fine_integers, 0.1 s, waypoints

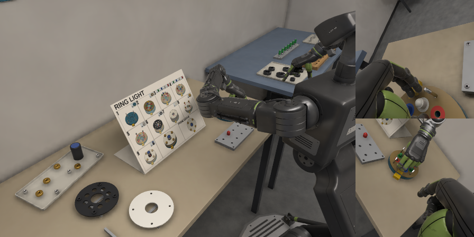R 328 -231 1040, 0 2 -100, 71 71 1, 72, tips 15 -12 123, 15 105 124, 7 44 75, -10 40 66, -21 39 60. L 476 -4 883, -2 -1 -100, 57 82 -2, 33, tips 15 -20 124, 24 -68 125, 6 -68 126, -10 -41 65, -21 -39 59. Base. Camera -367 868 1614, 71 -44 -55, -54 -84 -2
32823,-23142,103952,-11984,-28940,-227,7151,1529,-1195,12300,1488,10537,12359,656,4376,7488,-1029,3986,6649,-2133,3873,5952,47582,-403,88326,-9390,-29837,192,3342,1533,-1991,12437,2355,-6845,12539,620,-6821,12558,-960,-4058,6549,-2128,-3931,5930,0,0,0

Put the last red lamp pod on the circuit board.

32808,-23068,103974,-12130,-28938,-165,7167,1583,-1212,12294,1474,10567,12421,659,4375,7476,-1035,3994,6651,-2094,3871,5931,47160,-135,91326,-9391,-29834,197,2798,1528,-2556,12436,2363,-6931,12562,623,-6812,12561,-959,-4054,6624,-2123,-3946,5932,22,-37,0
